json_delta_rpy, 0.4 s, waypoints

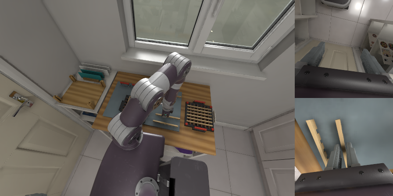R -114 -441 38, 0 1 -100, -4 -100 -1, 18. L 382 157 205, 0 0 -100, 0 100 0, 94. Base. Head -80 58. Camera -48 -70 847, 9 -52 -85, -98 -18 0

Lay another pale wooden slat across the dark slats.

{"right": {"position": {"x": -1.3, "y": 0.8, "z": -1.6}, "rotation": {"roll": -0.2, "pitch": 0.0, "yaw": 0.0}, "grip": 0.00}, "left": {"position": {"x": 0.5, "y": 0.5, "z": -0.3}, "rotation": {"roll": -0.1, "pitch": 0.0, "yaw": 0.0}}, "base": {"forward": 0.0, "left": -0.1, "turn_left": 0.1}}
